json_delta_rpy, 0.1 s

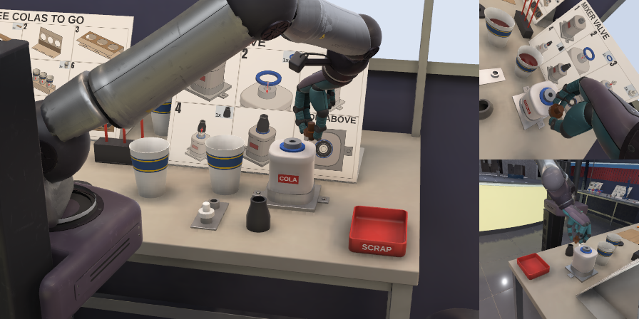R 558 -241 163, 0 0 -100, 69 73 0, 23, tips 15 27 124, 23 66 125, 6 65 125, -10 42 56, -22 42 51. Base. Camera -789 -616 724, 85 33 -41, 36 -93 0

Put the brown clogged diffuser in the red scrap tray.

{"arm": {"position": {"x": -10.3, "y": -20.8, "z": -0.1}, "grip": 0.09}}
